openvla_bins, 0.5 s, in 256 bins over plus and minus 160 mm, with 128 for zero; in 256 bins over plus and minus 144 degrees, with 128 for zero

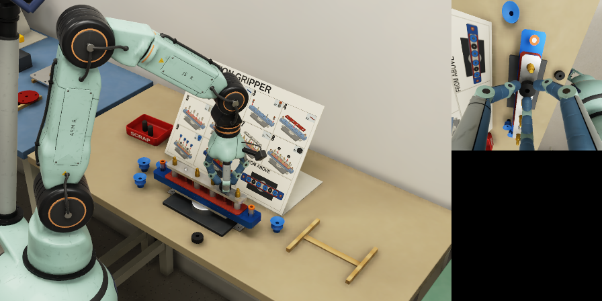R 0 77 1612, -3 82 58, -86 27 -43, 25, tips 0 -20 147, 19 10 146, -17 11 146. Base. Camera 1966, 2 -82 -58

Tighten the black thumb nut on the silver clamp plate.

129 124 125 129 98 107 48 128 126 128 131 130 130 125 130 130 128 128 128
